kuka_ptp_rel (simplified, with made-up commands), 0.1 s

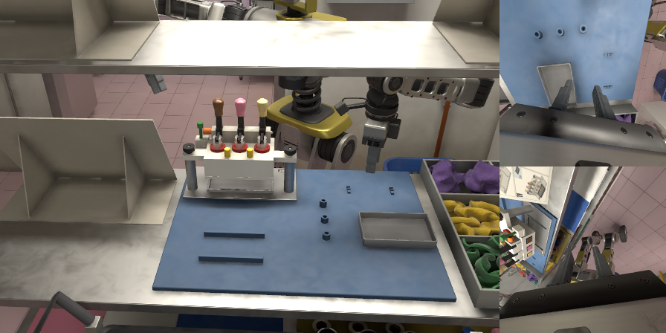R joints 116 76 -109 116 -58 77 44, 364 -242 1056, -2 47 -88, -13 -88 -46, 36. L joints 124 102 -107 124 -86 107 -46, 279 423 1032, 0 -1 -100, -94 -33 0, 39. Torso joints 430. Base. Camera 1169 859 1637, -62 -57 -54, -67 74 -2

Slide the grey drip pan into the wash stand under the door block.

L: PTP_REL {A1 -1.10, A2 1.62, A3 -0.26, A4 -1.27, A5 -1.79, A6 -1.25, A7 0.25}
